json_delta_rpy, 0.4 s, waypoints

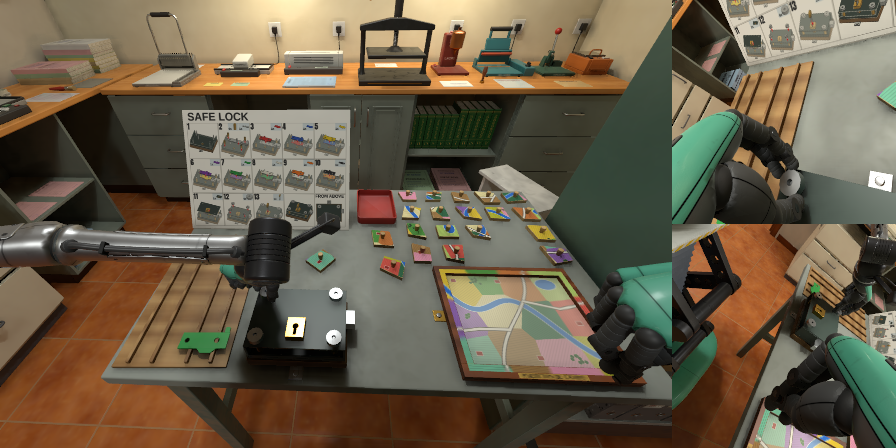R 295 -262 1002, 0 0 -100, -3 100 0, 0, tips 15 57 119, 23 46 124, 5 40 120, -10 41 62, -22 40 56. L 438 176 880, 0 0 -100, -70 -71 0, 22, tips 14 -27 124, 24 -63 126, 6 -64 126, -10 -43 56, -22 -42 51. Base. Head 6 34. Camera 142 10 1306, 75 9 -65, 11 -99 -1

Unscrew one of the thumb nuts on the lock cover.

{"right": {"position": {"x": 0.3, "y": 0.8, "z": 0.1}, "rotation": {"roll": 0.0, "pitch": 0.1, "yaw": 0.1}, "thumb": {"thumb_x": 0.0, "thumb_y": -10.2, "thumb_z": 4.1}, "index": {"index_x": 0.0, "index_y": 2.4, "index_z": 1.1}, "middle": {"middle_x": 1.0, "middle_y": 9.0, "middle_z": 5.1}, "ring": {"ring_x": 0.0, "ring_y": -0.9, "ring_z": 2.0}, "little": {"little_x": 1.0, "little_y": 0.0, "little_z": 1.8}}, "left": {"position": {"x": 0.0, "y": 0.1, "z": 0.0}, "grip": 0.38, "thumb": {"thumb_x": 1.0, "thumb_y": 6.0, "thumb_z": 0.0}, "index": {"index_x": 0.0, "index_y": -9.8, "index_z": 0.0}, "middle": {"middle_x": 0.0, "middle_y": -8.2, "middle_z": -0.1}, "ring": {"ring_x": 0.0, "ring_y": 2.1, "ring_z": 7.7}, "little": {"little_x": 1.0, "little_y": 2.6, "little_z": 6.8}}, "base": {"forward": -0.2, "left": -0.1, "turn_left": 0.0}}
